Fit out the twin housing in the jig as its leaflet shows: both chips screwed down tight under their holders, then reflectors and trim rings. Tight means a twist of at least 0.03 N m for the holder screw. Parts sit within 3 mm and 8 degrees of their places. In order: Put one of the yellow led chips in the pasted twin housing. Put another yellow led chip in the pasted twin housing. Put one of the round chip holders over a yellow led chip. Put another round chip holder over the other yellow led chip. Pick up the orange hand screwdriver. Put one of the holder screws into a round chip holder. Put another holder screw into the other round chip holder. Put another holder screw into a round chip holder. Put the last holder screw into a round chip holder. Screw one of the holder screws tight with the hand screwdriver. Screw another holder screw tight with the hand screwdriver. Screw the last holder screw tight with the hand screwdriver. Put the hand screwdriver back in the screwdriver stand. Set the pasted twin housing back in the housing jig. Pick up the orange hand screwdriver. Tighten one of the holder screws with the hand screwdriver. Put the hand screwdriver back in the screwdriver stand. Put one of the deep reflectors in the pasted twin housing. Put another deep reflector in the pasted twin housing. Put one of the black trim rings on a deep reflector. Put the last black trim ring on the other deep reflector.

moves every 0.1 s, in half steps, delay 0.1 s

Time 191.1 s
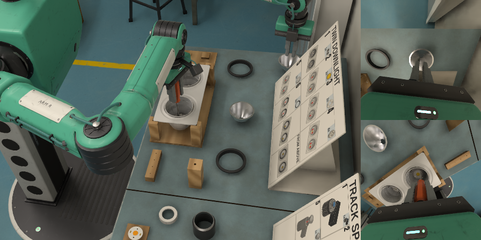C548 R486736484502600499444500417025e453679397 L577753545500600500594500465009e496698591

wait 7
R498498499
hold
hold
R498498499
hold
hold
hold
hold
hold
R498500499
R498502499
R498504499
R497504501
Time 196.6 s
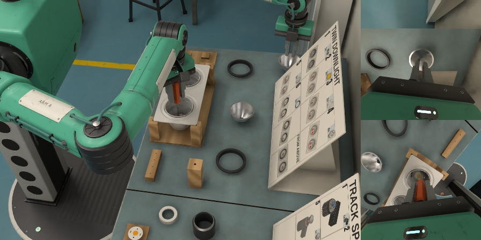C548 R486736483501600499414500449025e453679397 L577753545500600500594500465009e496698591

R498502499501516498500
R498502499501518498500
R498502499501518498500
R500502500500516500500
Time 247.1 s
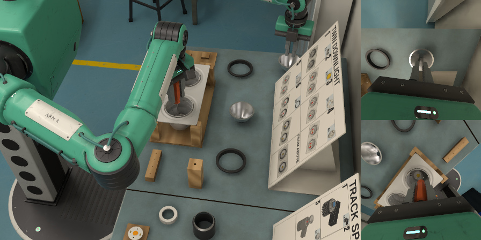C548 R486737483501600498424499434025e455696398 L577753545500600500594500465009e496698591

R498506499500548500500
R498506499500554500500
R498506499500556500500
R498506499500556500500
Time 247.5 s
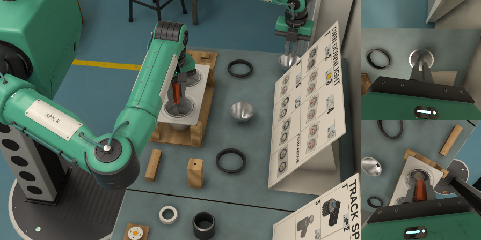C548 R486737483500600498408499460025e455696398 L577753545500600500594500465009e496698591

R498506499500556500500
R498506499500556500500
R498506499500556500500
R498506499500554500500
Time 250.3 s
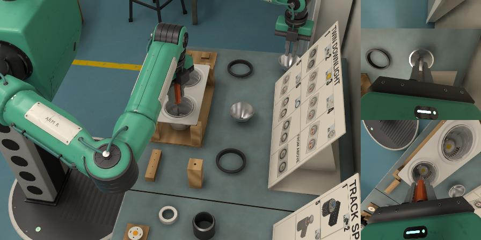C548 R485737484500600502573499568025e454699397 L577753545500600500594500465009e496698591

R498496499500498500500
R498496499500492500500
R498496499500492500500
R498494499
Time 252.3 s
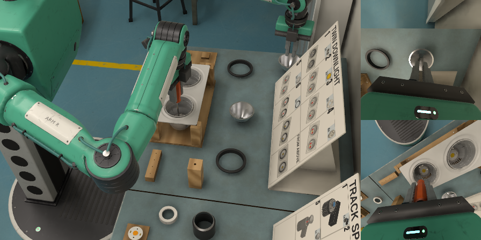C548 R485735483499600502542499591025e454698397 L577753545500600500594500465009e496698591

R497498501498414499500
R500498500500412500500e502476501
R498498499500414500500e500466496
R498498499500414500500
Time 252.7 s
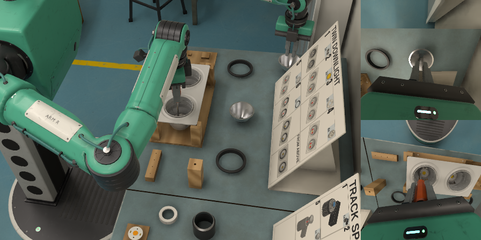C548 R486735483498600501480499598025e454696397 L578753545500600500594500465009e496698591

R496498499500412500500
R498496499500412500500
R498498499500412500500
R497498501500414500500
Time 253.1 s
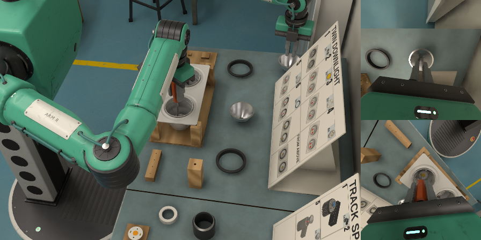C548 R485735483498600499425499567025e455694397 L577753545500600500594500465009e496698591

R499498502500412500500
R498498499500412500500
R498498499500414500500e498496499
R498498499500414500500
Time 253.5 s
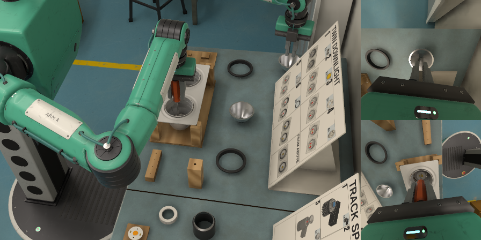C548 R486735483499600498400499508025e455694398 L577753545500600500594500465009e496698591

R498500499500412500500
R496502500500412500500
R500498500500414500500
R500496500500434500500
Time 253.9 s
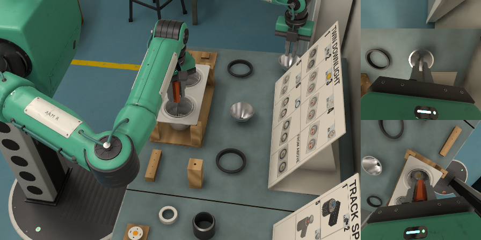C548 R485735483500600498415499447025e455694398 L578753545500600500594500465009e496697591

R497498501500466500500
hold
R498498499
hold
hold
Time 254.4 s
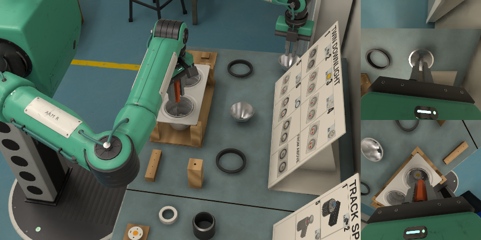C548 R486735483500600498429499429025e455694398 L577753545500600500594500465009e496697591

hold
R497500501
R497502501
R497502501
R497502501
R497504501
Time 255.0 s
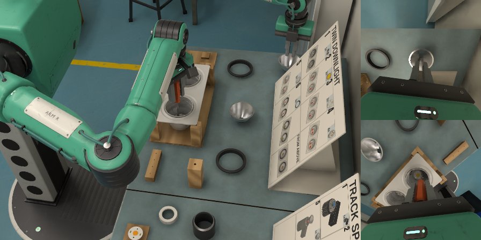C548 R486736483500600498429499429025e455694398 L577753545500600500594500465009e496697591

R498504499e500514500
R498502499
R498502499
R498504499
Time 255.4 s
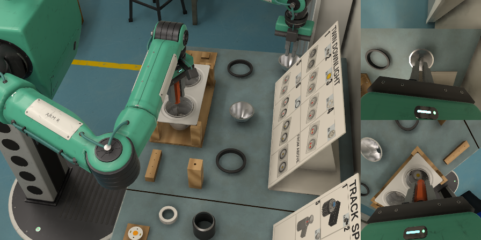C548 R486737483500600498429499429025e455696398 L577753545500600500594500465009e496698591

hold
R498502499
hold
R498504499
R498506499
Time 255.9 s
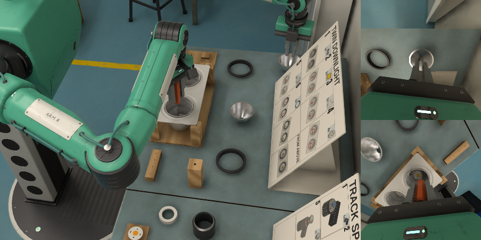C548 R486737483500600498429499429025e455696398 L577753545500600500594500465009e496698591

hold
hold
R498506499500512500500
R498506499500532500500
R498506499500548500500
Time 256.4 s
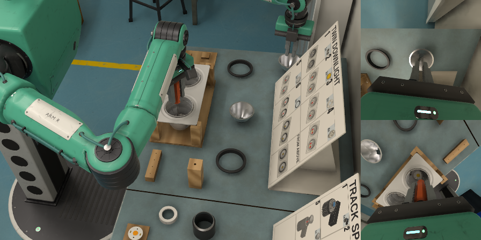C548 R486737483500600498425499434025e455696398 L577753545500600500594500465009e496698591

R498506499500554500500
R498506499500556500500
R496506499501556498500
R496506499501556498500
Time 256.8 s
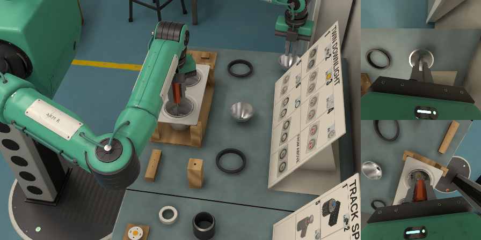C548 R486737483499600498406499467025e455696398 L577753545500600500594500465009e496698590

R498508499500556500500
R498506499500554500500
R498506499500554500500
R498506499500556500500
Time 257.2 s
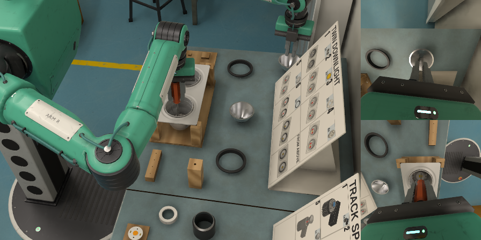C548 R485737483499600499400499506025e455697398 L577753545500600500594500465009e496698591

R498508499500556500500
R498508499500556500500
R496506499500556500500
R496506499500556500500
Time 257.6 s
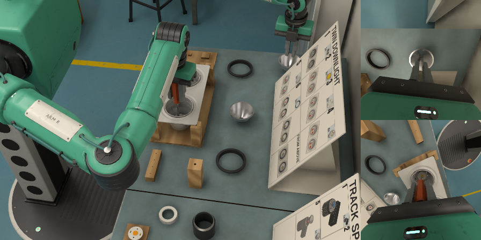C548 R486737483498600499411499546025e455697398 L577753545500600500594500465009e496698591

R496506499500554500500
R496506499500554500500
R496508499500556500500
R498506499499556502500
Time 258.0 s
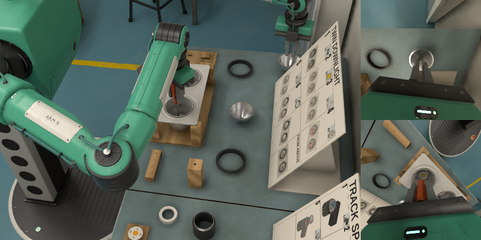C548 R485737483499600500435499576025e454698397 L577753545500600500594500465009e496698591

R498506499499556502500
R498506499499556502500
R496508499500556500500
R496508499500556500500
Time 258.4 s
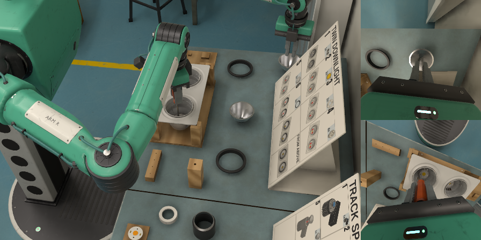C548 R485737483498600501471498596025e454698397 L577753545500600500594500465009e496698591

R498506499499556502500
R498506499499556502500
R497506501497554501500
R496508500498556499500
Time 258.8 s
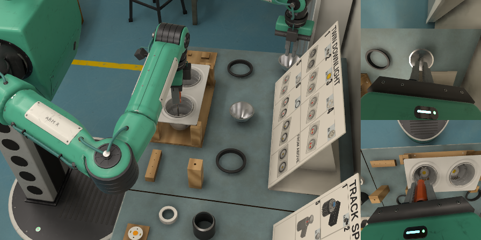C548 R485737483499600502510498599025e454699397 L577753545500600500594500465009e496698591

R496508499500556500500
R497506497502554501500
R498506499499554502500
R498508499499556502500
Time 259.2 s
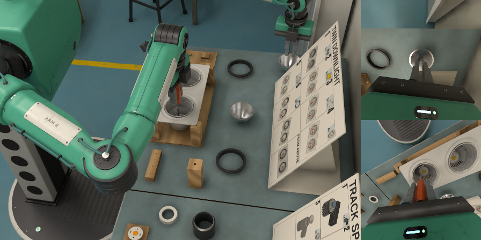C548 R485737483500600503548498588025e453699397 L577753545500600500594500465009e496698591

R497508501497556501500
R496502499500542500500
R496496500500516500500
R497496501499498502500
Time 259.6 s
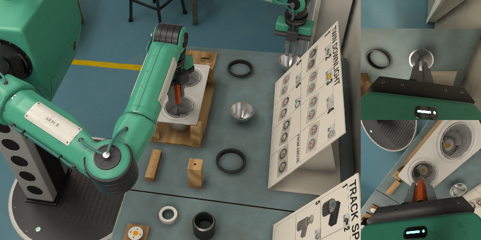C548 R485737483500600502574498567025e454699397 L577753545500600500594500465009e496698591

R497496501500492500500
R498496499500494500500
R498494499500496500500
R498494499
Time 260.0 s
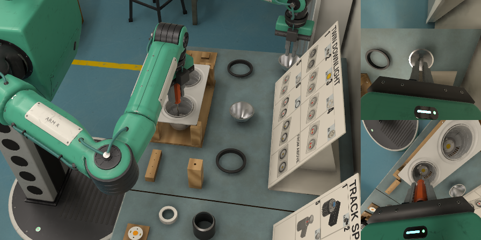C548 R485736484500600502571499571025e454699397 L577753545500600500594500465009e496698591

R498494499
R498494499
hold
hold
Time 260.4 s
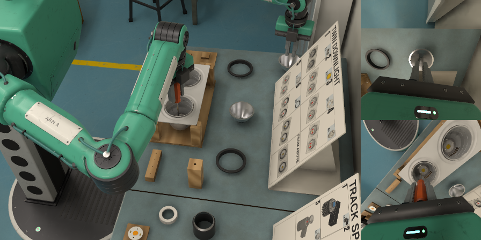C548 R485735483500600502570499571025e454699397 L577753545500600500594500465009e496698591

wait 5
R497498501498480499500
R497498503498446499500
R497498501500422500500
R497498501500414500500
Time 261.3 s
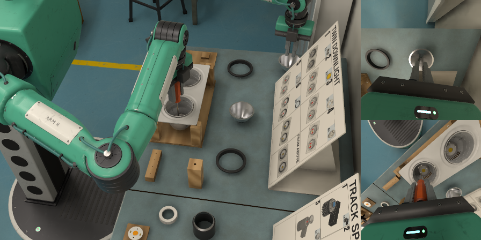C548 R485735484499600501557499582025e454698398 L577753545500600500594500465009e496698591

R496498499501414498500e500478496
R496498499501414498500e498466495 Le501502487
R498496499500414500500
R498496499500412500500
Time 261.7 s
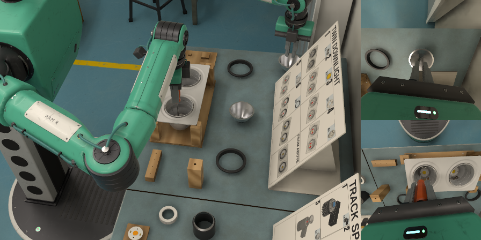C548 R485736484499600501497499600025e454695397 L577754545499600500594501465009e496699591

R496502499500412500500
R498498499500412500500
R498498499500412500500
R498498499500414500500
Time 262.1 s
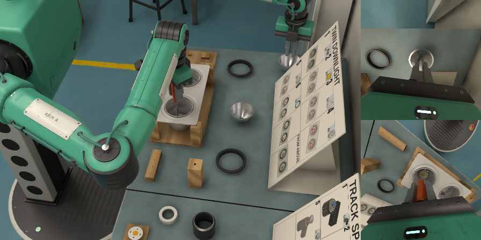C548 R485735483499600500438499578025e454694397 L578753545500600500594500465009e496698591

R498498499500414500500
R498500499500412500500
R498500499500412500500
R498498499500414500500
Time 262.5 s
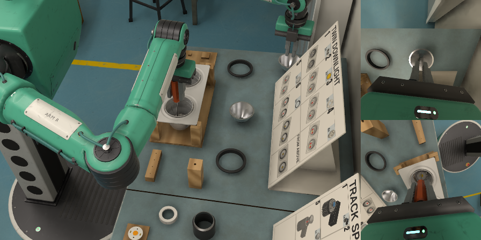C548 R485735483499600499403499525025e455695398 L577753545500600500594500465009e496698591

R500498500500412500500
R497498501498412499500
R497498501498412499500e502494501
R497498501500414500500
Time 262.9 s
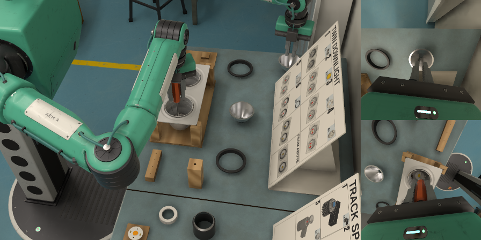C548 R485736483500600498407499462025e455695398 L577753545500600500594500465009e496698591

R497498501500434500500
R498496499500466500500
hold
hold
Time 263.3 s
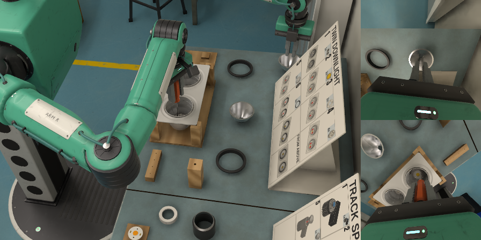C548 R485735483501600498434499425025e455694398 L577753545500600500594500465009e496698591

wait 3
R499498502
hold
R500498500
hold
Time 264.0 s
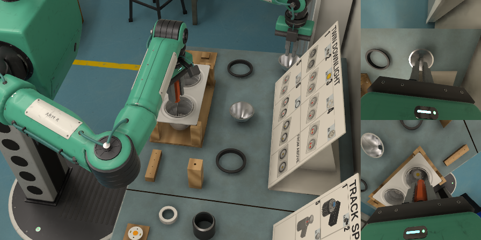C548 R486735484500600498434499424025e455694398 L577753545500600500594500465009e496698591

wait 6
R497500501
R497502501
R497504501
R498504499
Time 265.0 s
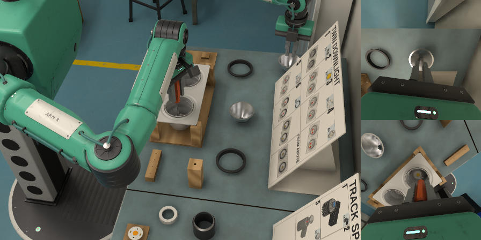C548 R486736484500600498434499425025e455694398 L577753545500600500594500465009e496698591

R498504499
R498504499
R498504499
hold
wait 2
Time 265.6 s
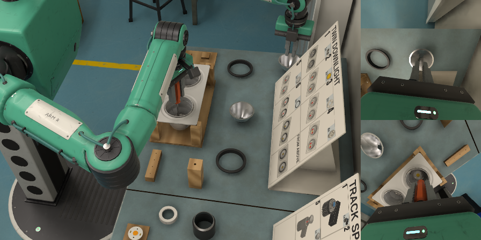C548 R486737484501600498434499425025e455695398 L577753545500600500594500465009e496698591

R496504500
hold
hold
R498506499
hold
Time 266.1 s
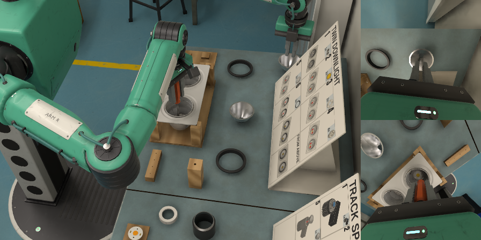C548 R486737484501600498434499425025e455695398 L577753545500600500594500465009e496698591

R496506500500512500500
R496506500500532500500
R496506499502548501500
R496506499502554501500
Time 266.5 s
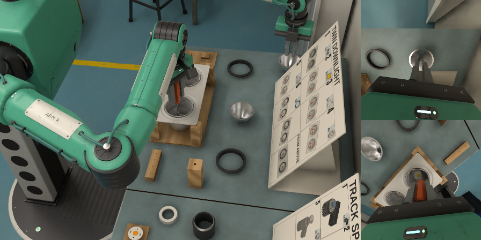C548 R486737484501600498427499432025e455695398 L577753545500600500594500465009e496698591

R496506500500556500500
R497506501499556502500
R498508499501556503500
R496506499502556501500
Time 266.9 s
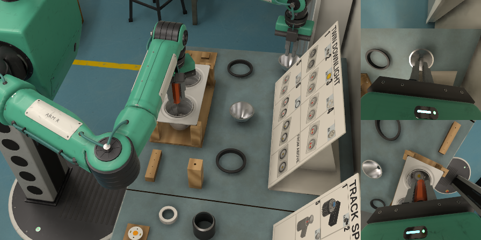C548 R486737484500600498406500465025e455695398 L577753545500600500594500465009e496698591

R497506501500556500500
R496506500500554500500
R497508501500554500500
R498506499502556501500
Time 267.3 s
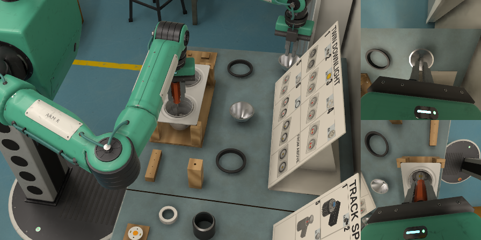C548 R485737483500600498400500504025e455695398 L577753545500600500594500465009e496698591

R498506499502556501500
R497508501500556500500
R497508501500556500500
R497506501500556500500
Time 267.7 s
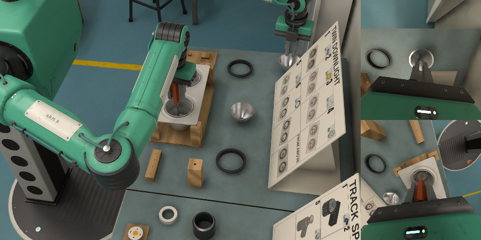C548 R485737483499600499410499543025e455696398 L577753545500600500594500465009e496698591

R498506499502554501500
R498508499502554501500
R497508501500556500500
R498506499500556500500
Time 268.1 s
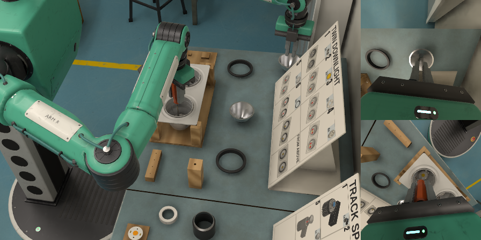C548 R486737483498600500434499575025e454696397 L577753545500600500594500465009e496698591

R498506499500556500500
R498508499500556500500
R496508499500556500500
R498506499500556500500
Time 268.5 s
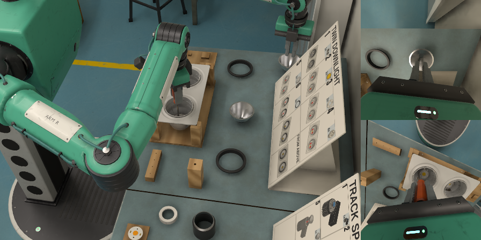C548 R486737483498600501469499595025e454696397 L577753545500600500594500465009e496698591

R496506499500554500500
R496506499500554500500
R496508499500556500500
R499506502497556501500
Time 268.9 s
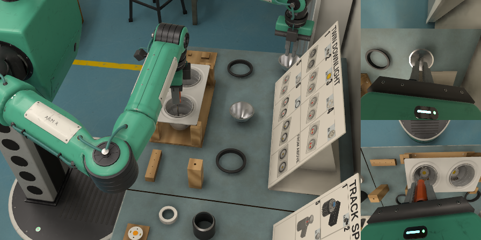C548 R485737483499600502508498600025e454697396 L577753545500600500594500465009e496698591

R497506501497556501500
R496506499500556500500
R498508499500556500500
R496506499500556500500
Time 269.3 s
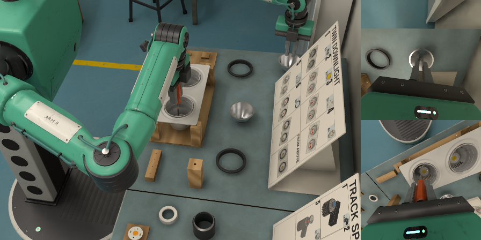C548 R485737483500600502547498588025e454697396 L577753545500600500594500465009e496698591

R496502500500542500500
R496496500500516500500
R498496499499498502500
R500496500499490502500
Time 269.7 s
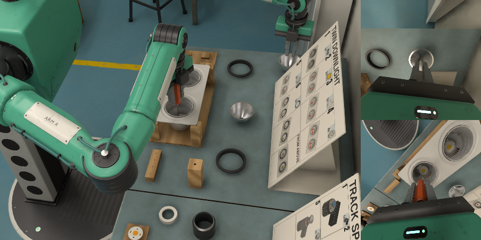C548 R485737483501600502569498572025e454697396 L578753545500600500594500465009e496698591

R497496501500492500500
R496494500
R498494499
R498494499
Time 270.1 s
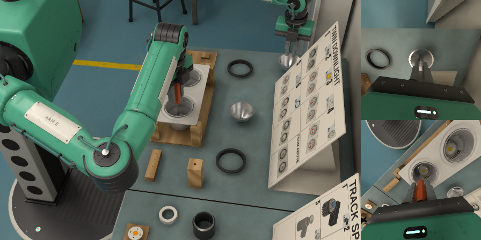C548 R485736483500600502565499576025e454697396 L577753545500600500594500465009e496698591

R497494501
R497496501
hold
hold
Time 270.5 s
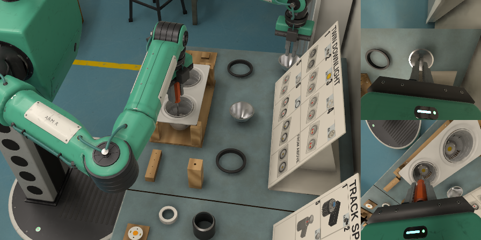C548 R485736483500600502565499576025e454696397 L577753545500600500594500465009e496698591

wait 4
R497498501498480499500
R497498501498446499500
R498496499500422500500
R497498501500416500500
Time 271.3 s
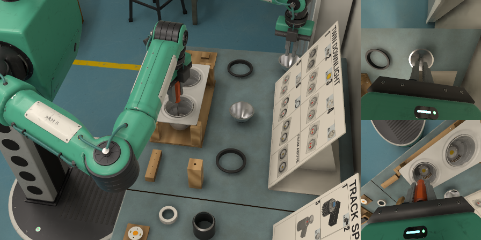C548 R485736484500600501551499586025e454696397 L577753545500600500594500465009e496698591

R498498499500414500500
R498498499500414500500
R498498499500414500500
R498498499500414500500
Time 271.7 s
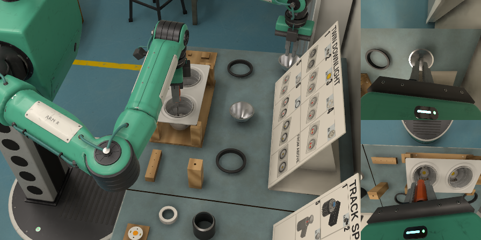C548 R485735484499600501490499599025e454697397 L577753545500600500594500465009e496698591

R498498499500414500500
R498498499500412500500
R498500499500412500500
R498498499500414500500e502492501
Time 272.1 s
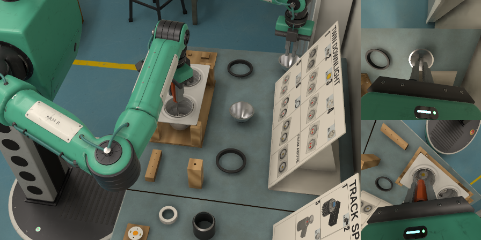C548 R485735483498600500432499574025e455697398 L577753545500600500594500465009e496698591

R498498499500414500500e499468497 Le501502487
R498496499500414500500
R497496501501412498500
R496504500500414500500e500500500
